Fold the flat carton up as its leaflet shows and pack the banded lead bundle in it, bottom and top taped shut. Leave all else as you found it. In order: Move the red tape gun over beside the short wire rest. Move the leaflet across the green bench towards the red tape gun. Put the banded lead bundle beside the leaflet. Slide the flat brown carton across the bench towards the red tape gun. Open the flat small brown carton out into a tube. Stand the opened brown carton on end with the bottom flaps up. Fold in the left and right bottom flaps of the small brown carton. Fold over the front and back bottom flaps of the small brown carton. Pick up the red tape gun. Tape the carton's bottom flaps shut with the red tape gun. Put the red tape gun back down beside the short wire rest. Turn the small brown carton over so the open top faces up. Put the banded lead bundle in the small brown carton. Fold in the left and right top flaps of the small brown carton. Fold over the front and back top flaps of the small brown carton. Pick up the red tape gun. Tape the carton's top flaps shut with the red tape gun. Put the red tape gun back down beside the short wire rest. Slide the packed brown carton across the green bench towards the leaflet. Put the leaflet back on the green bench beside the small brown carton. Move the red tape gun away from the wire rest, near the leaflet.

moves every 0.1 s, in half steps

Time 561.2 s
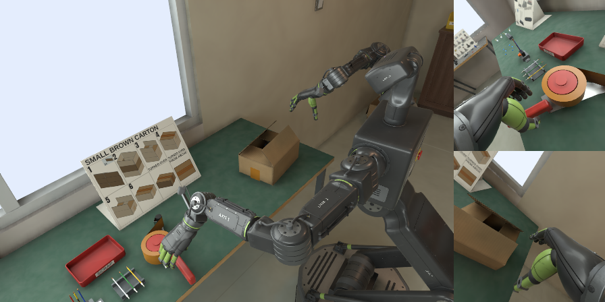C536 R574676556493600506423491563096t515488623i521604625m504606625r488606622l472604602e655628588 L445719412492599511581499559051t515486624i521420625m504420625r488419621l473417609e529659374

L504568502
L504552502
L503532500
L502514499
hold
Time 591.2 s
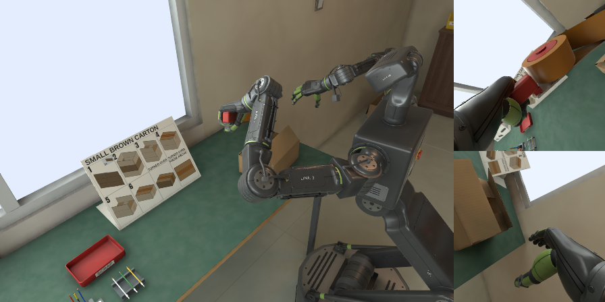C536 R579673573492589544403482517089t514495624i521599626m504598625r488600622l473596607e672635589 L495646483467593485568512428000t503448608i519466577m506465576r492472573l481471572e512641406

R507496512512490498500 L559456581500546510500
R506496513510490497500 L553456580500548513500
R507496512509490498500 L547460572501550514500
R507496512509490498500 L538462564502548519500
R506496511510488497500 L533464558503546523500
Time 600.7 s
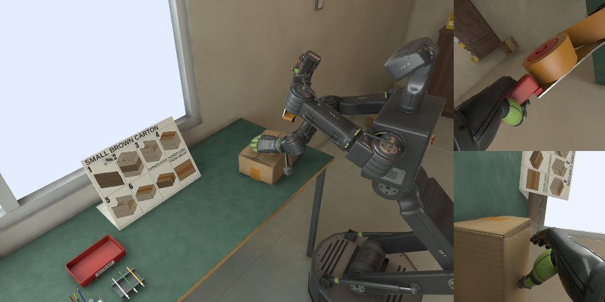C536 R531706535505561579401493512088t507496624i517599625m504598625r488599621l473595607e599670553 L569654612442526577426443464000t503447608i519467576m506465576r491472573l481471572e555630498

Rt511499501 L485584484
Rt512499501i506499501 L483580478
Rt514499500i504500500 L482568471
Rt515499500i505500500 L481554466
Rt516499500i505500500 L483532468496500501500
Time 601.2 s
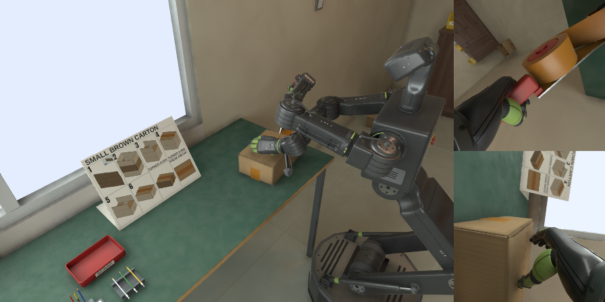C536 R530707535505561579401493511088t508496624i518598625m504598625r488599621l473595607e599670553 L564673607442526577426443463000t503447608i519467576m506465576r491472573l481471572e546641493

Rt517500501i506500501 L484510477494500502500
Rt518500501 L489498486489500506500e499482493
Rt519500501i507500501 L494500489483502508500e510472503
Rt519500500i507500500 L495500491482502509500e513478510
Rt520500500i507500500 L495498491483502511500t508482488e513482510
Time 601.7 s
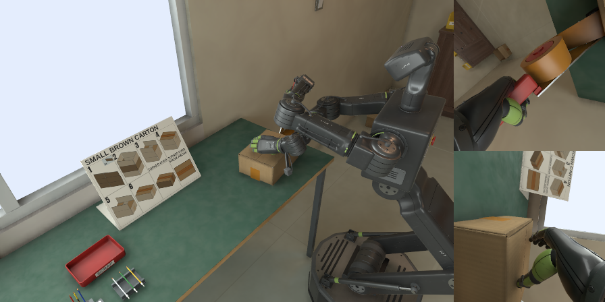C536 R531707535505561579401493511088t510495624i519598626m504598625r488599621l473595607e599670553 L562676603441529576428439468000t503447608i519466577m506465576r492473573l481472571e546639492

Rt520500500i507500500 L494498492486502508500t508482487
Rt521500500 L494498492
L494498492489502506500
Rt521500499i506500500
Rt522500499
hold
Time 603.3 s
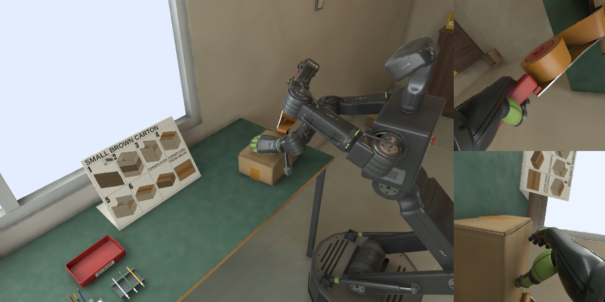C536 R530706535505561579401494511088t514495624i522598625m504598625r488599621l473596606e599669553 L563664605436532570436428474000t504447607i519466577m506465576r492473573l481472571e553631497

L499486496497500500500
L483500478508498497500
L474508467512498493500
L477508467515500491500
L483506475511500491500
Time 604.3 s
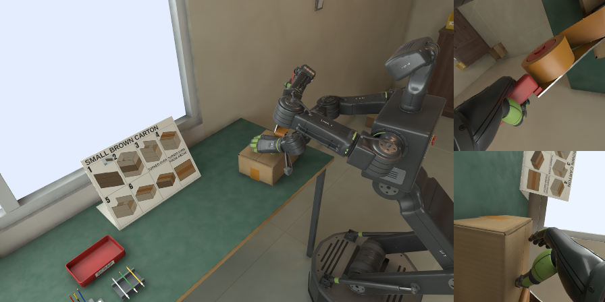C536 R530706535505561579401494511088t514495624i521598626m504598625r488599621l473597606e599669554 L558665598437528573432435467000t503447607i519466576m506465576r491473573l481472572e545635488

Ri503501499
L503500498508504497500
L508502497512506493500
L505504496511504494500
Lt508482487
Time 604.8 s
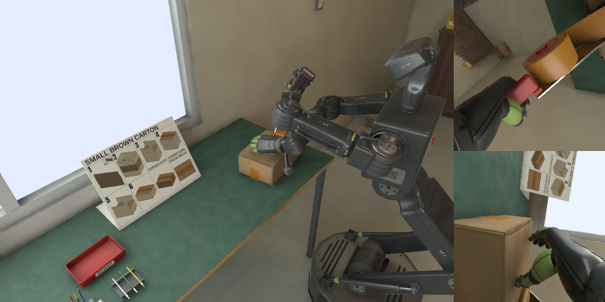C536 R530706535505561579401494511088t514495624i521599625m504598625r488599621l472597606e599669554 L559665597440527575430438466000t503447607i519467576m506465575r491473573l481471572e543637486

Lt509482486
Rt522500499
Rt522497499i504503500m500503500r500503500l500504498 Lt509482486
R510504500497490500500t522495498i504505500m500504500r500504500l500505498 L498498497506500498500t509482485
R520490500497476500500t522494498m500504500 L496496495508500494500
R527488499496468501500t520492497i502502500 L495496494508502494500
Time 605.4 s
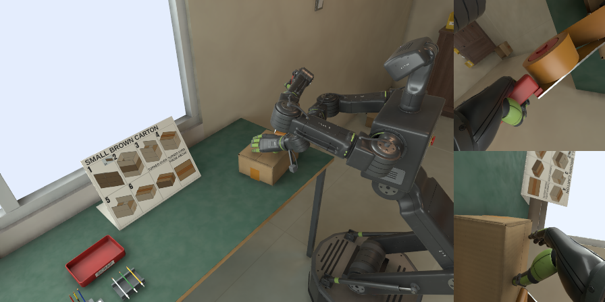C536 R532704535497562579400495499094t523495625i525604625m504602625r488603621l472601604e601668558 L558665597441527576428440465000t504447606i519467576m506465575r491473573l481471572e542637485

R531494501494466499500t515492496i497499500 L498494494509502495500
R531500501494466499500t511493496 L498494494511502494500
R531502504494464499500t507496497i497499500 L495496494511502494500
R529504505494464499500t503500499 L494496492509500495500
R529502505496464501500t500503501 L493496491509500495500
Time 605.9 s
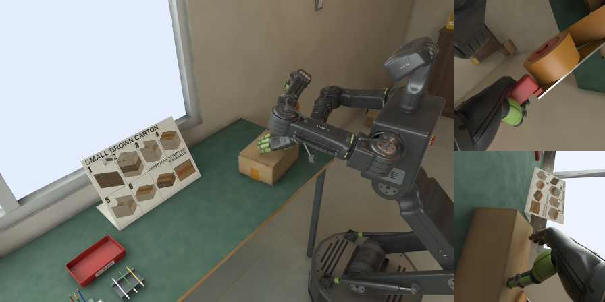C536 R538704534475565572404496471096t529489622i521603625m504603625r488603621l472602604e608668574 L557663595443525578426443464000t504447605i519467575m506465575r491473573l481471572e540639482

R528502504497464500500t499504502e541492559 L491496492511502494500e486510475
R528500504496464498500t498504502e544488560 L489496489511502494500
R526500505496464498500 L489496486509500495500
R526498505494464499500t499502500 L489496486509500495500
R527498502494464499500t498501500 L489496486509500495500
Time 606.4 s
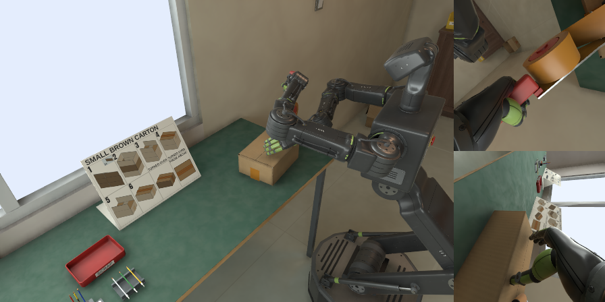C536 R544704534453569555421495439093t525495624i521603625m504603625r488603621l472602604e619666588 L554661592444523580423448461000t504447605i519467575m506465575r491473573l481471572e537639477

R524500502496464498500t498500500 L489498483509500495500
R521512504496464498500t498500500 L488498481509500495500
R521528507496466498500t498500500 L485498481509500495500
R515530506499478498500 L471494462514500492500
Rt505500500 L451488437519500488500
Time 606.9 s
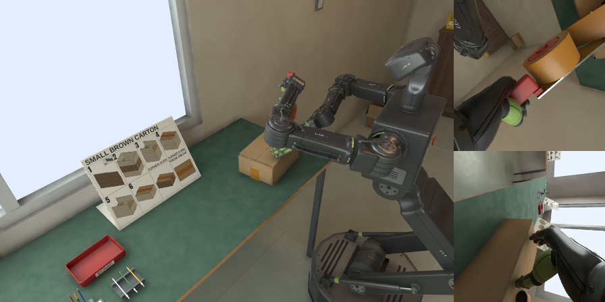C536 R549706534441570541440495420093t513495624i520603625m504603625r488603621l472602604e630665598 L551660586445521581422453459000t504447605i519467575m506465575r491473573l481471572e534642469

R499516506497498500500t508500500 L434490417520500487500
Rt508500500 L430492413522500486500e478532380
L431494414520502487500e488532383
Ri502499501 L432494416520502487500e497534388
Ri503499501 L433498417520500487500e505538395
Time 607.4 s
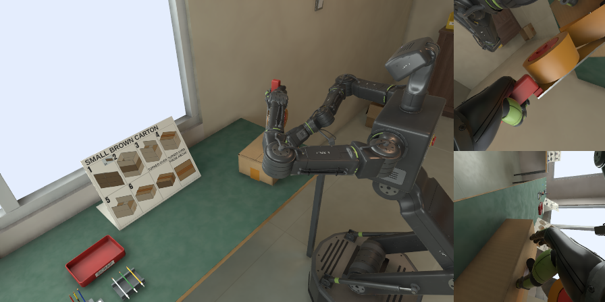C536 R549707534441570540440495420094t512494623i520603625m504603625r488603621l472602604e631665598 L533655561448514584416472453000t504447605i519467575m506465575r491473573l481471572e530648440

Rt507501501 L432502416520500487500e512548395
L435504419519500488500
L433508420519500488500
Rt507501500i503499500 L433510420517500489500
L433512420517500489500
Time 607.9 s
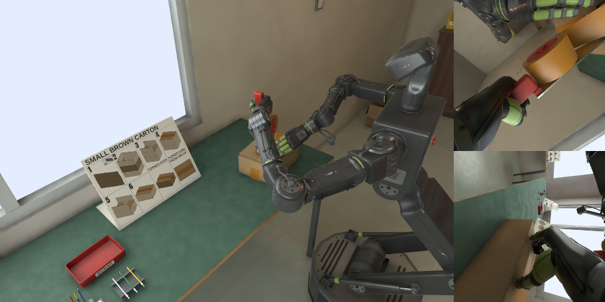C536 R549707534440570540440495420094t511494623i520602625m504603625r488603621l472602604e631666598 L516653539449507585414490449000t504446605i519467576m506465575r491473573l481471572e535662418

Ri504500500 L433512420517500489500t509482485
Rt507502501 L435512419517500492500e532558453
L438506424519500488500e530562467
L442500431522500483500e528566481
L444502437524500482500t509483484e526570495
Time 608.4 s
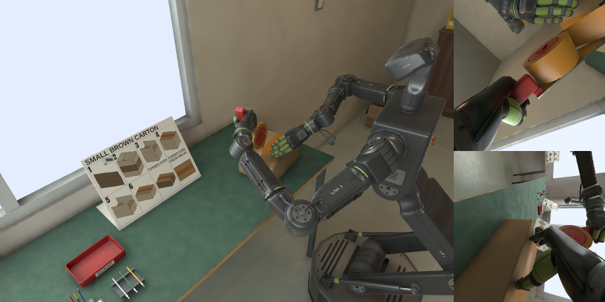C536 R548706533440570539441494420094t512493623i521601626m504603625r488603621l472602604e631666599 L499654518449499586415512449000t504446605i519467575m506465575r491473572l481471572e542677407

Rt507503501 L449508438525500480500e525570503
Ri504502499 L452518438527500479500e529576511
L452524438528498478500e530578520
L455530442528498478500e530576530
Ri504503499 L457538447528500478500e528572539
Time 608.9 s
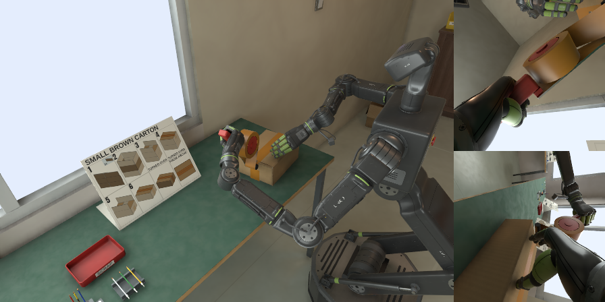C536 R548706534440570539440494420094t512493623i521601626m504603625r488603621l472602604e631666599 L487661501447487584419539456000t504447604i519467575m506466575r491473572l481471572e549696412

L463546455528500478500e530572548
Rt507502501 L470554465527498479500t509483484e533570555
L474558467527498479500e532562561
Rt507501500i504503498 L477558470528500478500e529550561
Ri504503498 L491538489519500482500e525538552
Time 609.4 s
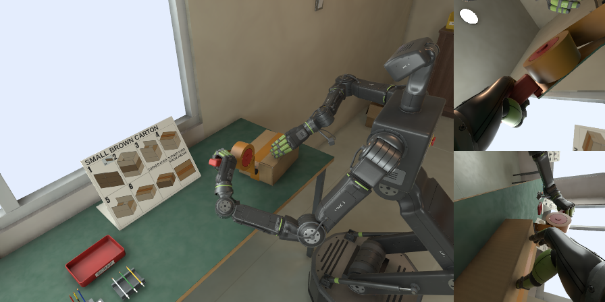C536 R548706534440570539441494420094t512493623i521602626m504603625r488603621l472602604e631666599 L479676491444477580429562468000t504447604i519467575m506466574r491473572l481472572e557713426

Ri504504498 L511510514e521530540
Ri504505498 L516496521509496493500e526530540
Ri504505498 L510496513519494485500e532534548
Ri504506497 L505496506524494482500e533532553
Ri504506497 L504496505523494484500e532526554
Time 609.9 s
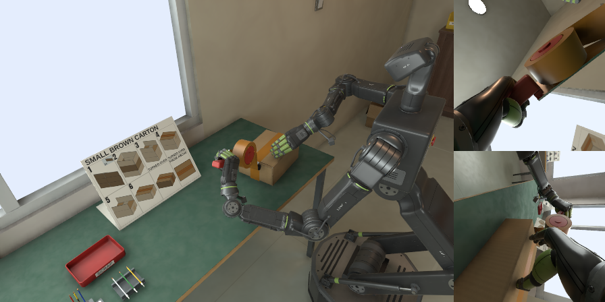C536 R548706534440570540440494420094t511494623i521603625m504603625r488603621l472602604e631666599 L481676493439472574436572475000t504447604i519468575m506467574r491473572l480471572e563721438

Ri504507497 L502496503517494489500
Ri504507497
Ri504508496
Ri504508496
Ri504508496
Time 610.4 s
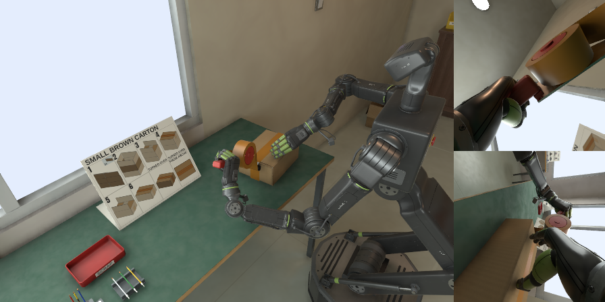C536 R548707534440570540440495420096t511494623i522605624m504603625r488603621l472602604e631666599 L481676493437470572438575477000t504447604i519468575m506467574r491473572l480471572e566723443

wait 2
Rt508501501i503506497
hold
Ri503505497
Ri503505497 L501496504504500495500
Ri503505497 L501492502514502495500
Rt509501501i503505497 L502488499524502494500e506504544
Ri503505497 L500486500527504492500e507504558
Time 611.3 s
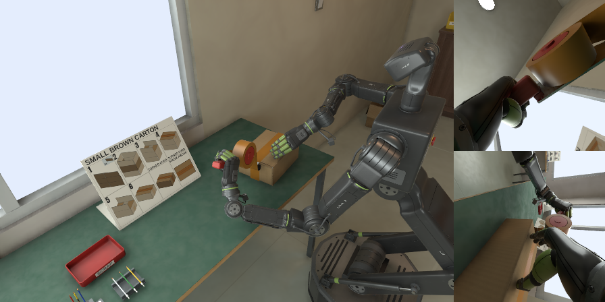C536 R548707534440570540440495420096t511493623i522607624m504603625r488603621l472602604e631666599 L481675493438465570438577483000t504447604i519468575m506467574r491473572l480471572e566723446

Ri503505497 L500486500527504492500
Ri503504498 L501490502519502495500
Ri502504498 L501494502509500495500i500499497
hold
R501514504 Lt509483484
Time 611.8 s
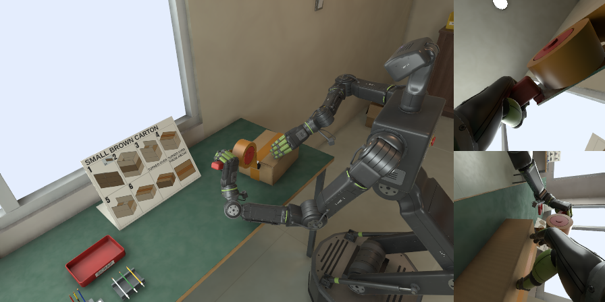C536 R548707534440570540441495420096t511493623i521607624m504603625r488603621l472602604e631666599 L481674492439459568439579493000t504447604i519468574m506467574r491472572l480471573e565722452

Rt510502501 L502496506506498495500
L504496505514496489500
Rt510502501 L507496502523494484500
L505496504520494487500
hold
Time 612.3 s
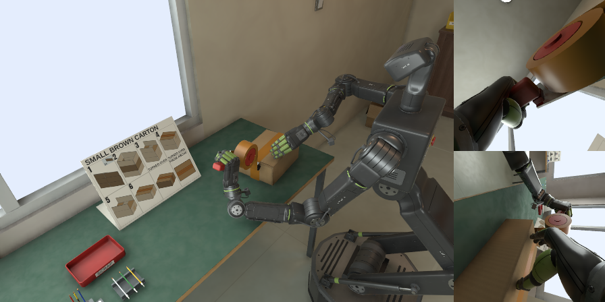C536 R548707534440570540441495420096t511493623i521606624m504603625r488603621l472602604e631666599 L481674491436456563443582499000t504447602i519467573m506467573r491472572l481470573e569724456

Li500499497
hold
L502496506505498494500
L499506511505500486500i500499496
L494516515505500481500
L500516520502500486500
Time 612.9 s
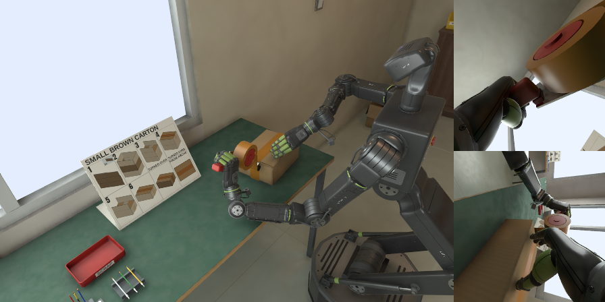C536 R548707534440570540441495420096t511492623i521606624m504603625r488603621l472602604e631666599 L480676492434459563447585499000t504447602i519467573m506467573r491472572l481470573e569724456

Ri503505497 L510508525498500494500
Rt510503501 L514500525496498501500
L516496523497498500500
Rt511503501i504505497 L512496519500498497500
Ri504505497
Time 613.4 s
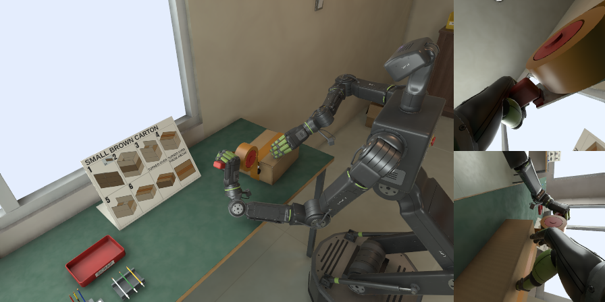C536 R548707534440570540440495420096t511492623i521606624m504603625r488603621l472602604e631666599 L482677496435462566443582492000t504448602i519467573m506467573r491472572l481470573e569724455

Ri504505497
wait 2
L502492503504496495500
L501488502499494496500
L505488506496494498500
L511488514494496502500e506504495
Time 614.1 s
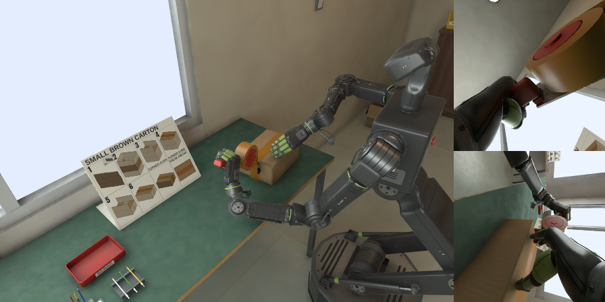C536 R548707534440570540440495420096t511492623i521607624m504603625r488603621l472602604e631666599 L482676496435464566443581488000t504448602i519467573m506467573r491472572l481470573e569725454

L520478525486498508500e500502487
L528466536478500514500e494498482
Ri503504497 L533460543475500517500e491496482
L535464541475500517500e489496483
L524476527485500509500e494498489
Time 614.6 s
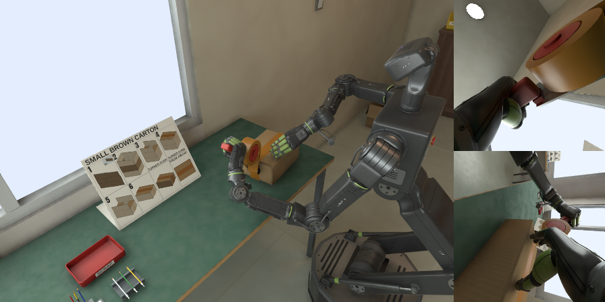C536 R548707534440570540440495420096t511492623i521607624m504603625r488603621l472602604e631666598 L489669506439469573431567471000t505447602i519467573m506467573r491472572l481470573e567724449

L510490510e499500496
hold
L501498502500500497500
L500498500
L495504491508500491500
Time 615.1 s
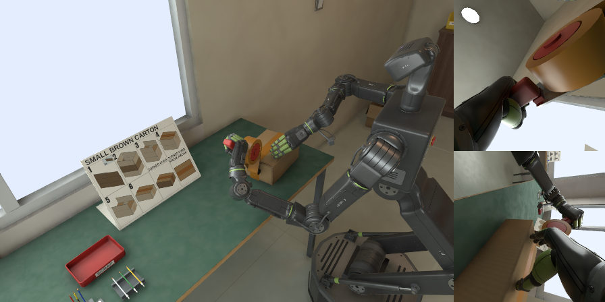C536 R548707534440570540441495420096t511492623i521606624m504603625r488603621l472602604e631666598 L490668506440470574430565470000t505447602i519467573m506467573r491472572l481470573e567724448

L489512483521500484500
L490520487519500485500
L498518497510500490500
L513500517497500500500
L525480536486500508500
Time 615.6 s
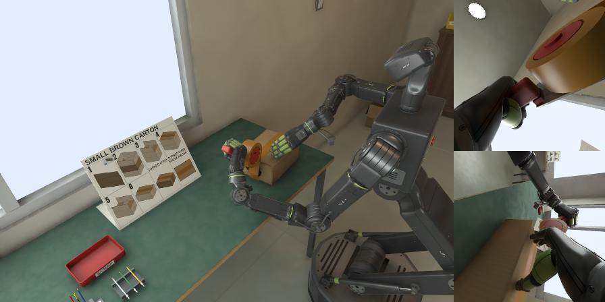C536 R548707534440570540441495420096t511491623i521606624m504603625r488603621l472602604e631666599 L490671505440469574432568473000t504448602i519467573m506467573r491472572l481470573e569725450

L520476530489498506500
L511486514497498500500
hold
hold
R507472509t511501501i504507497m500502500r500502500l500502499 L494480495494500502500
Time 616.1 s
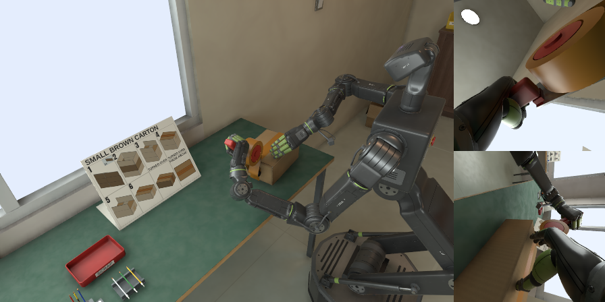C536 R548706534441570540440495420096t512492623i522607624m504603625r488603621l472602604e631666599 L491670508441471576429563469000t505448602i519467573m506467573r491472572l481470573e568724449

R515432516499504498500t511500500i504508496m500504500r500504500l500503499e514446515 L485462487483500511500
R525414532498510501500t503498500i500503499m500503500e525436519 L481440482479500516500e443458458
R537424547500518503500t495496500i497498501e538446523 L484426479479500516500e462476474
R544438560501522502500t494496500i497497501 L487418480477500513500e437448461
R544438567501524502500i498497501 L488402481480500513500e434426455
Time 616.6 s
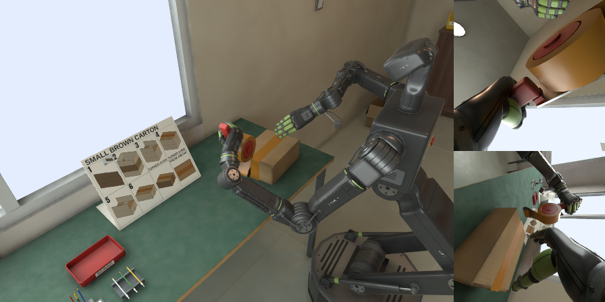C536 R556687546446570547430494429096t517488623i522607624m504606626r488607621l473603603e639652604 L486652503446478581420544458000t505447602i519467573m506467573r491472572l481470573e553713440

R548446572501524502500 L491402485481500512500
R551450572503524500500t499500500 L498406494485500509500
R551446572503526500500 L509402505486500508500
R551444572503526500500 L521404517489500506500
R551446572501526502500 L525410526492500506500
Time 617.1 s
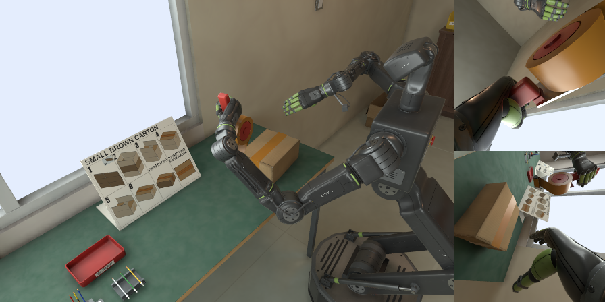C536 R570673567458568560416495447096t515488623i521606624m504606626r488607621l473603603e656644609 L487627505448484584417531454000t505447602i519467573m506467573r491472572l481470573e540694435

R550448575501524502500 L526412530492500506500
R550448575503524500500 L526412530491500505500e472436509
R549448573503524500500 L526414530492500503500e473432511
R545454564501522502500 L525424529494500505500
R535462551501518502500 L522436521495500504500
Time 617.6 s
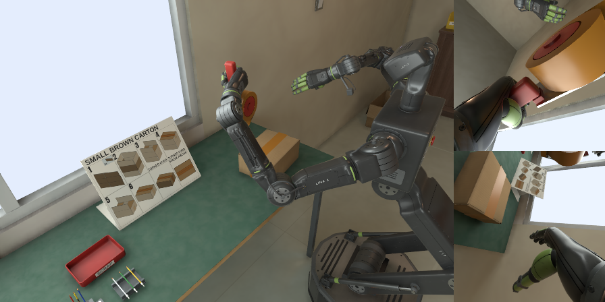C536 R582660586471567568406494465096t515488623i521606624m504606626r488607621l473603603e674640611 L493606513448487585415523452000t505447602i519467573m506467573r491472572l481470573e532677439

R522476528503512500500 L514464512
L505486504
R502498499500500500500 L502496499
hold
hold
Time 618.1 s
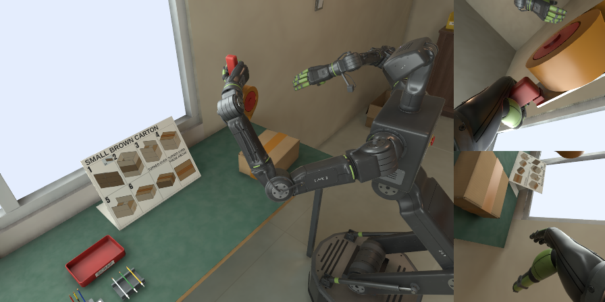C536 R584659588473567569405494468096t515488623i521606624m504606626r488607621l473603603e677640611 L494604514448487585415523452000t505447602i519467573m506467573r491472572l481470573e531674441

L504496499498500501500
hold
hold
R503498500
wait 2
B501504500
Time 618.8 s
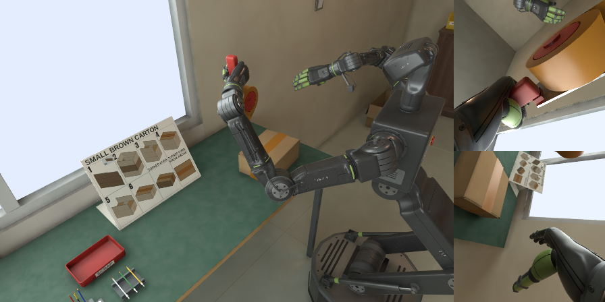C536 R584659588473567569405494468096t515488623i521606624m504606626r488607621l473603603e677640611 L494604514449487585415522452000t505447602i519467573m506467573r491472572l481470573e531674441

B503515499
B506530498
B509542498
R491496489 L489502486 B498488501
B492462502
